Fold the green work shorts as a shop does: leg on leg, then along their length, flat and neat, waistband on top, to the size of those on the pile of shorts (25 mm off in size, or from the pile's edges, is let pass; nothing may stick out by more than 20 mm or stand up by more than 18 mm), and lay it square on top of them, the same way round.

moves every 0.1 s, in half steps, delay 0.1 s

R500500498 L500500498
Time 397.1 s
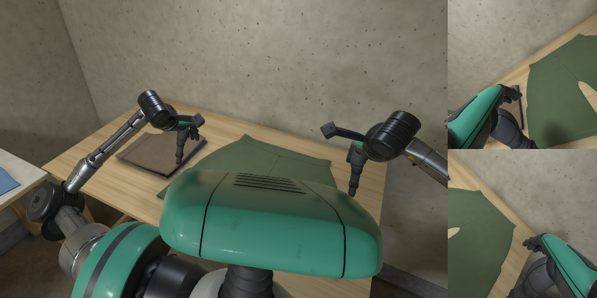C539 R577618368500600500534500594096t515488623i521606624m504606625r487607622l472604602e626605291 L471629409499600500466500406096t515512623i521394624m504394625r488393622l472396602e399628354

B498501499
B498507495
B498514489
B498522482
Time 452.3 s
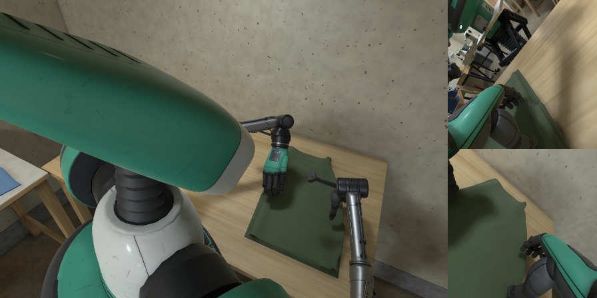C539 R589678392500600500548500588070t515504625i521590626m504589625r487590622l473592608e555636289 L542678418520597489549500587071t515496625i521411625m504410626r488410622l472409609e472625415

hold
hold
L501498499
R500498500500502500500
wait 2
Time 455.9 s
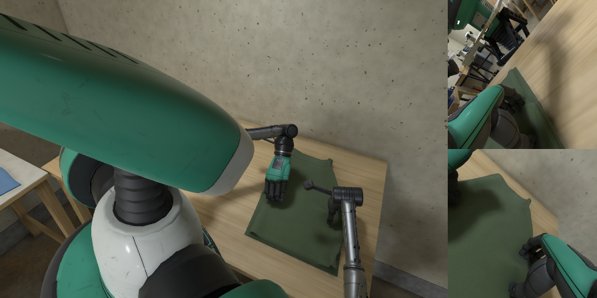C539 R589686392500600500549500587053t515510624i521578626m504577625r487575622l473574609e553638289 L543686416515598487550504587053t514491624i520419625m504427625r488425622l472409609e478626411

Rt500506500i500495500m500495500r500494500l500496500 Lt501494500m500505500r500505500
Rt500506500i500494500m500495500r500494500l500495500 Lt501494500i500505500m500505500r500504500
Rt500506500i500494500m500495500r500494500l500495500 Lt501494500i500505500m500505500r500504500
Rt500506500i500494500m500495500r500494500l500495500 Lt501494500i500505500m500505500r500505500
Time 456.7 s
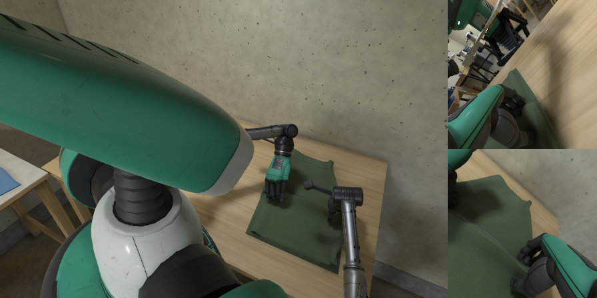C539 R589686392500600500549500587033t515518625i521567626m504565625r487559622l472561610e553638289 L543686416515598487550504587037t514484624i521425626m504439625r488439622l472409609e478625411

Rt500509499i500492499m500495500r500495500l500494500 Lt501494500m500505500r500505500
Rt500508500i500493500m500495500r500495500l500494500 Lt501494500i500506500m500506500r500505500
Rt500507500i500494500m500495500r500494500l500494500 Lt501494500i500507500m500506500r500505500
Rt500507500i500493500m500494500r500495500l500494500 Lt501494500i500507500m500506500r500505500
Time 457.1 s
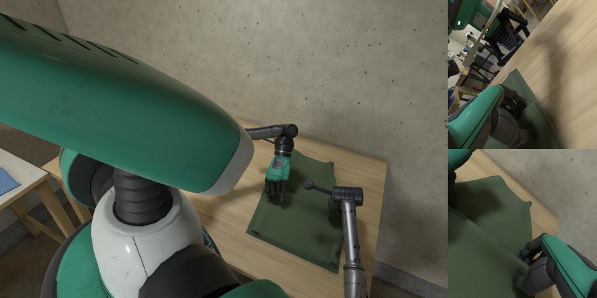C539 R589686392500600500549500587021t515525625i521560626m504560626r487553622l472554610e553638289 L543686416515598487550504587028t514480625i520428626m504445626r488445622l472409609e478625411

Rt500509499i500491499m500494499r500495500 Lt501493500i501508499m500506499r500505500
Rt500509499i500491498m500494499 Lt501493500i501508499m500507499r500505500
Rt500505499i500491498m500494499 Lt501493499i500508499r500504500
Ri499497499m500495500 Lt501497499
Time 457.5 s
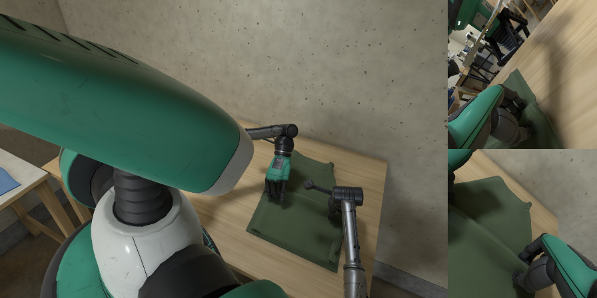C539 R589686392500600500549500587011t515528625i522554626m504554625r487548622l472549610e553638289 L543685416515598487550504587019t514477625i521434626m504450626r488451622l472409609e478625411

Ri499498499m500495500 Li500507500
Rm500494500 Li500507500
Rt501512497i500494498m500498498 Lt501491498i500504498m500503498r500498500
Rt502524493i499488496m501495497 Lt502478495i500510496m501507497r500499500l500501500
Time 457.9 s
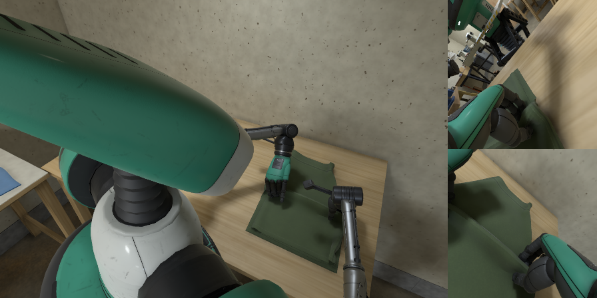C539 R589686392500600500549500587010t515527625i521553626m504551626r487547622l472549610e553638290 L543685416515598487550504587017t514477625i521438627m504452626r488453622l472409609e478625411

Rt504535487i498482493m501492495 Lt504468490i499515494m501509495
Rt504537486i498481492 Lt504468488i499515494m501510494l500502501
Lm501511494l500503501
Rt504536485i496482492m501491496 Lr500501500
